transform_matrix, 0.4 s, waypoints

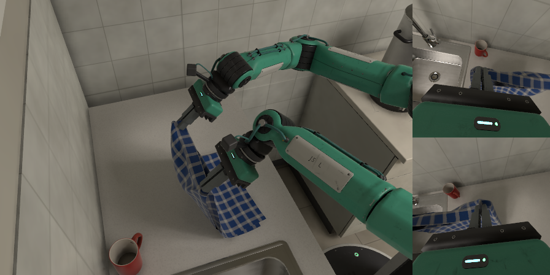R 700 -447 312, 70 0 -71, 1 -100 1, 4. L 697 -231 318, 70 -2 -71, 1 -100 3, 4. Camera 835 175 973, -21 -63 -75, -95 31 1
right matrix: 0.714 0.010 0.700 0.700 0.011 -1.000 0.002 -0.447 0.700 0.006 -0.714 0.312; gripper: 0.004
left matrix: 0.715 0.006 0.700 0.697 0.025 -1.000 -0.017 -0.231 0.699 0.030 -0.714 0.318; gripper: 0.004

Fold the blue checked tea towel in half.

right matrix: 0.713 0.011 0.701 0.700 0.012 -1.000 0.003 -0.448 0.701 0.006 -0.713 0.354; gripper: 0.001
left matrix: 0.715 0.006 0.700 0.696 0.024 -1.000 -0.016 -0.230 0.699 0.029 -0.714 0.361; gripper: 0.006
